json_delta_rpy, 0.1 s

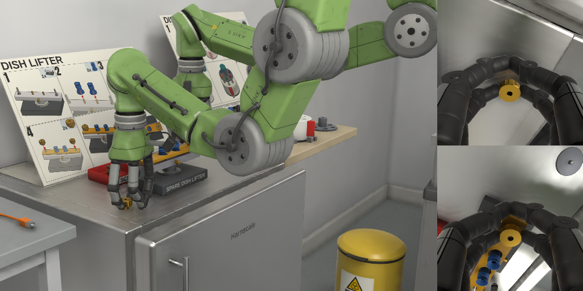R 515 -130 91, 0 0 -100, -92 -39 0, 0, tips 18 -4 145, 18 6 145, -18 17 146, -18 -17 146. L 480 120 17, 0 -1 -100, -25 97 -1, 0, tips 18 4 145, 18 -6 146, -18 -17 146, -18 17 146. Base. Camera -213 927 422, 51 -82 -27, -85 -53 1

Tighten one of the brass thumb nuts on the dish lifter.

{"right": {"position": {"x": -2.2, "y": -1.1, "z": 0.0}, "rotation": {"roll": 0.0, "pitch": 0.0, "yaw": -8.2}}}
